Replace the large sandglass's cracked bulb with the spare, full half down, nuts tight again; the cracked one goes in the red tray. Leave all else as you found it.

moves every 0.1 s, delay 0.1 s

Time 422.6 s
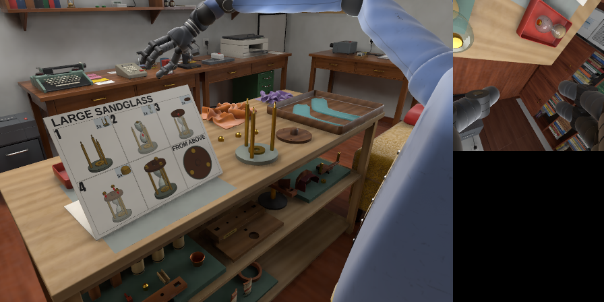C526 R439550527428565475482448417078t500449677i515549678m485549678e610492525

R520505513522486514500
R519509512522486514500
R519516512522487514500e529513510
R515523509518491511500
R510527505512494508500
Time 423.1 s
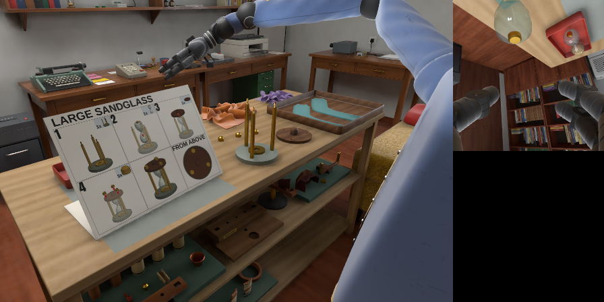C526 R449556535418554480514485402078t500449677i515549678m485549678e627495529

R506526501508496505500
R505522501506498504500
R503515500504498503500e505521508
R502511500503499502500e504521508
R501506500
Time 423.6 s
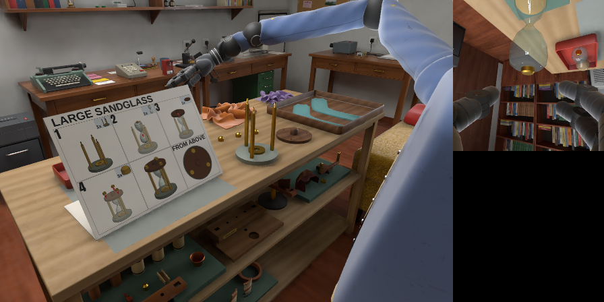C526 R452568536415550482521499402078t500449677i515549678m485549678e632503533

hold
hold
hold
R501500499t500503500i500497500m500497500
R501503499t500504500
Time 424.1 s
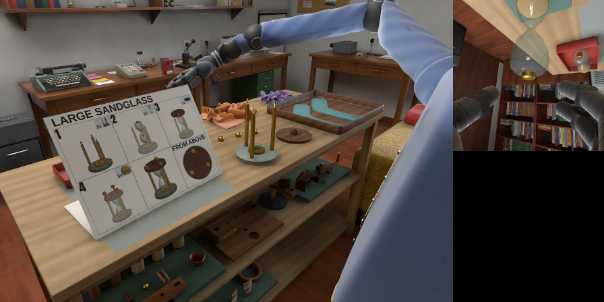C526 R452569536415550482520500402078t500449677i515549678m485549678e633506534

R500507498t500503500m500498500
R500510498t500505500i500496500m500496500
R499512499t500499500i500499500m500499500
R499514500t500499500
R500515500i500501500m500501500
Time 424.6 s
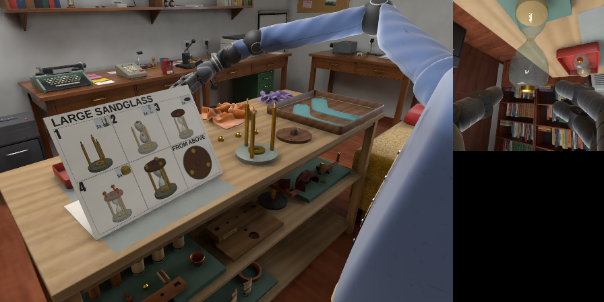C526 R452575536415550482520500402070t500453677i515545678m485545678e633508535

R501514500
R500512499
R500511499
R500508499
R500505499
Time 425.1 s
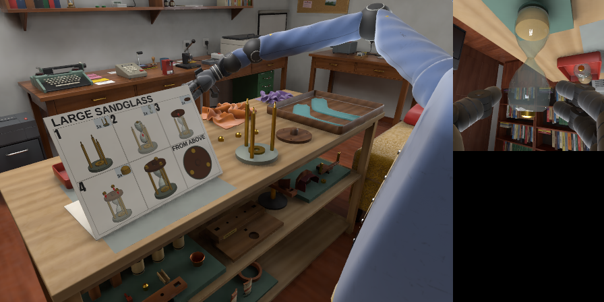C526 R452582537415550482520500402071t500452677i515546678m485546678e632512537

Re497501500
hold
hold
R500498498
Rt500504500i500496500m500496500
Rt500505500i500495500m500495500
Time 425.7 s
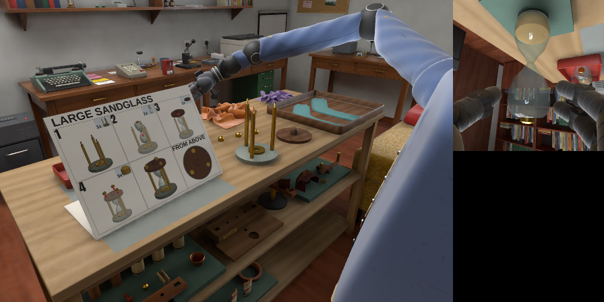C526 R452584537415550482520500402071t500452677i515546678m485546678e631512536

Rt500505500i500495500m500495500
Rt500505500i500495500m500495500
Rt500505500i500495500m500495500
Rt500505500i500495500m500495500
Rt500505500i500495500m500495500
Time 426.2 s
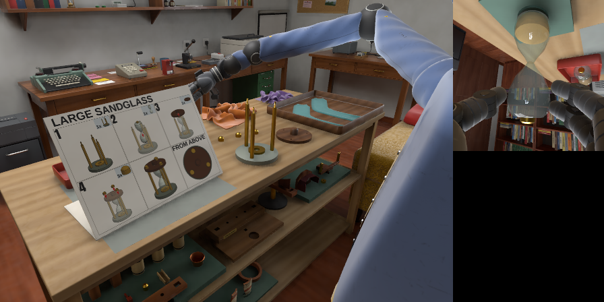C526 R452584537415550482520500402056t500460677i515539678m485539678e631512536

Rt500505500i500495500m500495500
Rt500500499i500495500m500501500
Rt500501500i500499500m500499500
Rt500507499i500496499m500495499
Rt500513497i500493498m500491498
Rt500516496i500489497m500488497
Rt500514496
R500497499t500514497m500488498
R500496499
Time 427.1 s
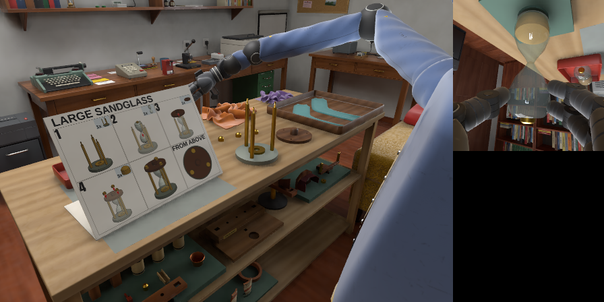C526 R452584537415550482520500402049t500464676i515534678m485536678e631512536

R500495498
R500494498
R501493499
R501492499
R500491499
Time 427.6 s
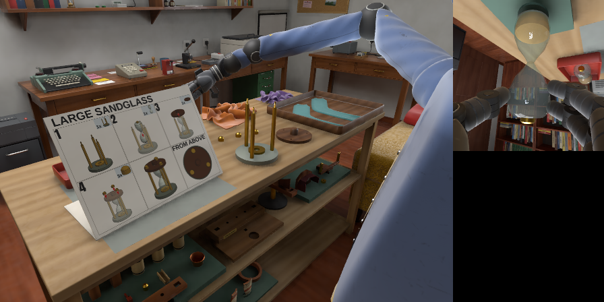C526 R452582537415550482520500402049t500464676i515534678m485536678e632512536

R500491499
R500490499
R500488499
R500487499
R500487498
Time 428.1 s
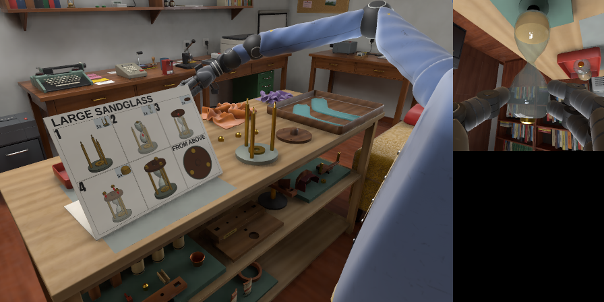C526 R452578537415550482520500402049t500464676i515534678m485536678e632510536

R500491498
hold
hold
R501493498
R502487497e501495498
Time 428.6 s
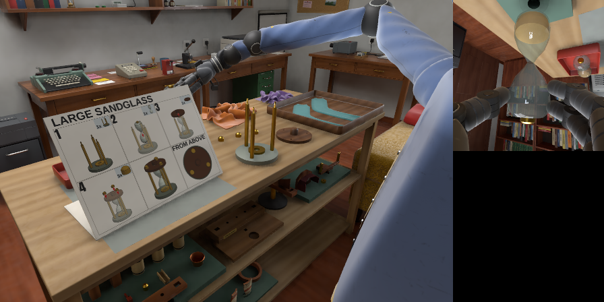C526 R452575537415550482520500402049t500464676i515534678m485536678e633509535

R504481496
R506476495
R510470496
R513466495e513487496
R516466493
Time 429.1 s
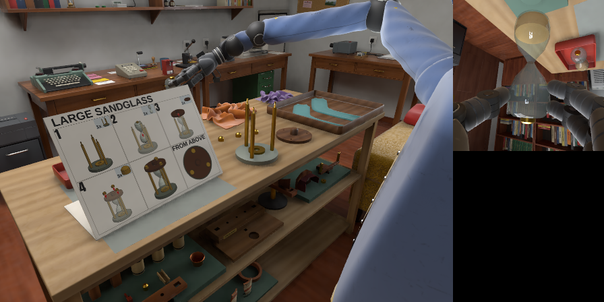C526 R455565536415550483520500402049t500464676i515534678m485536678e637505534

R518468491
R520471490
R522473488e522492494
R524474486
R526476486
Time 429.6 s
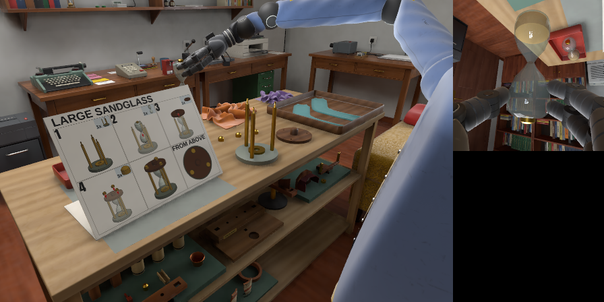C526 R465549532415549483520500402049t500464676i515534678m485536678e648498531

R528477487
R529480488500499499500e528498494
R529481486
R529482485
R531484484e531503495
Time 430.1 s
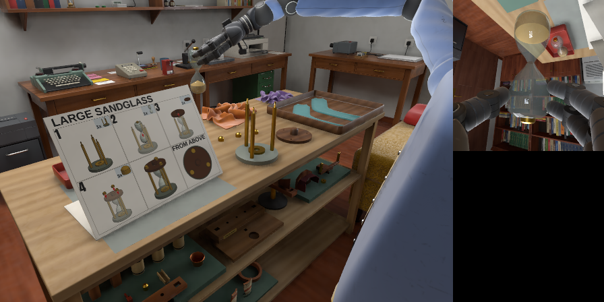C526 R480538525415550483520500402049t500464676i515534678m485536678e663496527

R532486484
R531489484
R530491483e529509494
R529492481
R530494479e530511493
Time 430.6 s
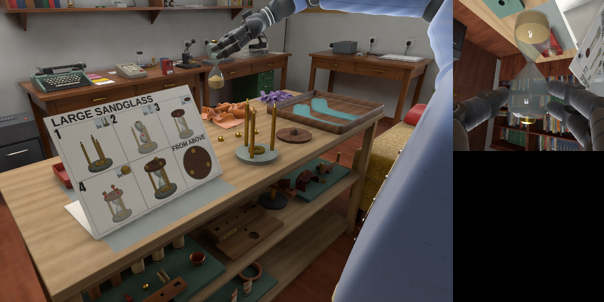C526 R497532517415550483520500402049t500464676i515534678m485536678e680499524

R531495479
R531494479
R530495478e529514493
R529494476
R528495476
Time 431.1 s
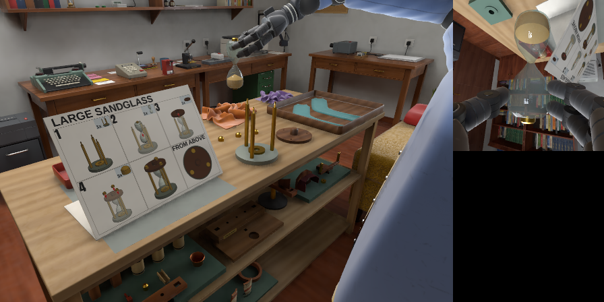C526 R513530507415550483520500402049t500464676i515534678m485536678e695505520

R528498478
R527504479e523528498
R524510480
R517520484
R510528488
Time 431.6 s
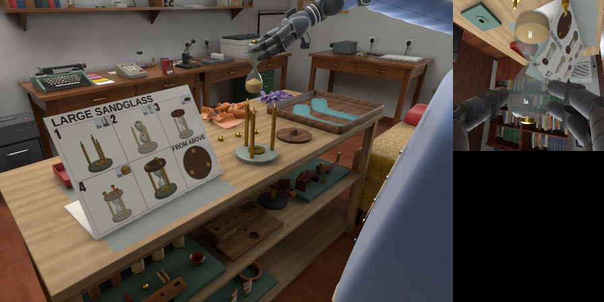C526 R528532496415550483520500402049t500464676i515534678m485536678e707515518

R504533494
R502534498
R501535499e508518500
R500535499
R500535498
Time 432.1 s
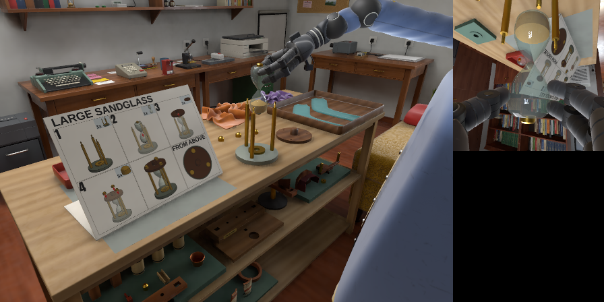C526 R531549494415550482521500402049t500464676i515534678m485536678e711525518

R500535499
R500531499e506515501
R500526498
R500522498
R500518498
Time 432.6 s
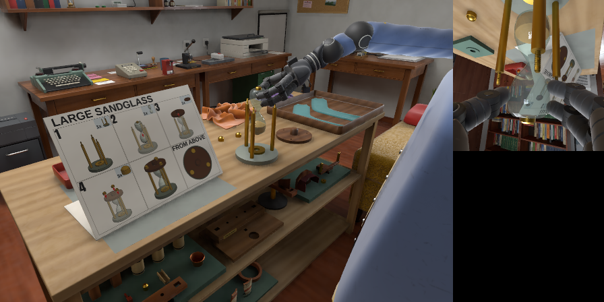C526 R530567493415550482521500402049t500464676i515534678m485536678e711531519

R501513499
R501509498
hold
hold
R500498499
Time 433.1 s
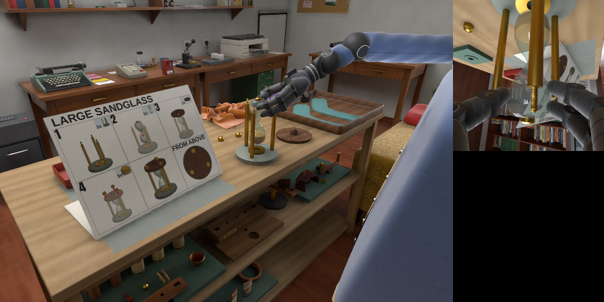C526 R531575493415550482521500402049t500464676i515534678m485536678e712534520

hold
hold
R500500499
R500501499
R501502499500500501500
R501503499
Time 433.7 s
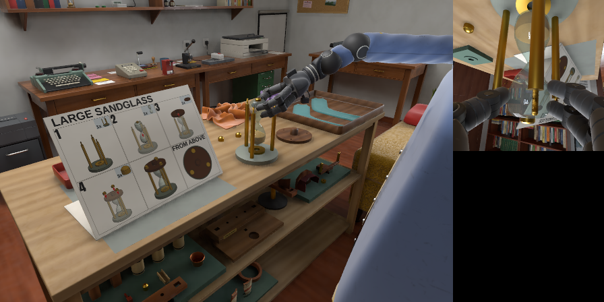C526 R531575493415550482521500402049t500464676i515534678m485536678e712534520

R501505499
R500505499
R500505499500500501500
R501504499
R501504499
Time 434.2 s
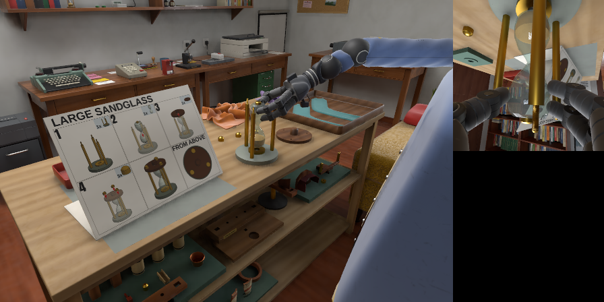C526 R531579494415549482521500402049t500464676i515534678m485536678e713536520

hold
R500500498
hold
hold
R500498499
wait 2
R500499498
R500500498
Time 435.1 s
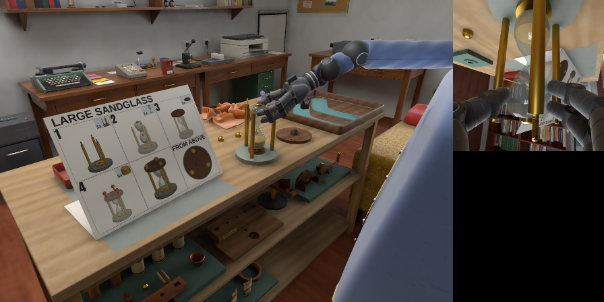C526 R531580494415549482521500402049t500464676i515534678m485536678e713537520

R500501498
R500501499
R500501499
R500501499
R500502498
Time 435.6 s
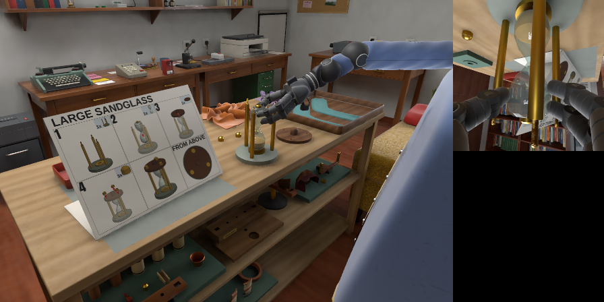C526 R531581494415549482521500402049t500464676i515534678m485536678e713538520

R500502498
R501501499
R501500499
hold
hold
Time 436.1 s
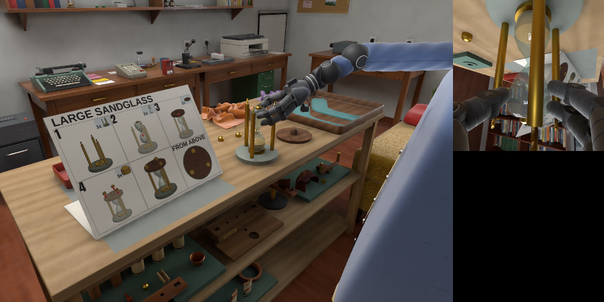C526 R531582494414548482521500402049t500464676i515534678m485536678e713538520

Rt500511498i500492499m500491498
Rt500504499i500497499m500497499
Rt500499500i500501500m500501500
Rt500498500i500502500m500502500
Rt500497500i500503500m500503500
Rt500496500i500504500m500504500
Rt500491500i500509500m500509500
Rt500493500i500508500m500506500
hold
